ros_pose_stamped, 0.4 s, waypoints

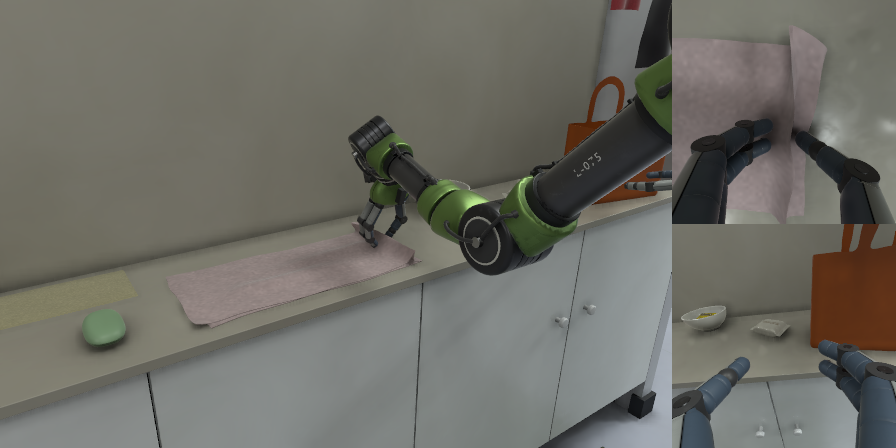R 480 -430 112, 97 0 -24, 0 -100 0, 72, tips 0 -45 145, 12 44 147, -12 44 147. L 714 151 27, 21 8 -98, 0 -100 -8, 24, tips 0 21 146, 12 -20 147, -12 -20 146. Camera -109 766 436, 80 -49 -35, -53 -85 -1
right_pose: {position: {x: 0.4797, y: -0.4304, z: 0.1121}, orientation: {x: -0.787, y: 0.000, z: -0.617, w: 0.001}}
right_gripper: {position: 0.0716}
right_thumb: {thumb_x: 0.0000, thumb_y: -0.0448, thumb_z: 0.1451}
right_index: {index_x: 0.0115, index_y: 0.0437, index_z: 0.1466}
right_middle: {middle_x: -0.0115, middle_y: 0.0442, middle_z: 0.1467}
left_pose: {position: {x: 0.7141, y: 0.1512, z: 0.0271}, orientation: {x: -0.994, y: 0.004, z: -0.103, w: 0.039}}
left_gripper: {position: 0.0236}
left_thumb: {thumb_x: 0.0000, thumb_y: 0.0205, thumb_z: 0.1456}
left_index: {index_x: 0.0115, index_y: -0.0199, index_z: 0.1466}
left_middle: {middle_x: -0.0115, middle_y: -0.0204, middle_z: 0.1463}

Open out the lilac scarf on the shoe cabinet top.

right_pose: {position: {x: 0.4795, y: -0.4305, z: 0.1122}, orientation: {x: -0.787, y: 0.000, z: -0.617, w: 0.001}}
right_thumb: {thumb_x: 0.0000, thumb_y: -0.0450, thumb_z: 0.1451}
right_index: {index_x: 0.0115, index_y: 0.0435, index_z: 0.1467}
right_middle: {middle_x: -0.0115, middle_y: 0.0439, middle_z: 0.1468}
left_pose: {position: {x: 0.7132, y: 0.1498, z: 0.0245}, orientation: {x: -0.993, y: 0.005, z: -0.104, w: 0.047}}
left_gripper: {position: 0.0107}
left_thumb: {thumb_x: 0.0000, thumb_y: 0.0130, thumb_z: 0.1456}
left_index: {index_x: 0.0115, index_y: -0.0124, index_z: 0.1466}
left_middle: {middle_x: -0.0115, middle_y: -0.0145, middle_z: 0.1463}
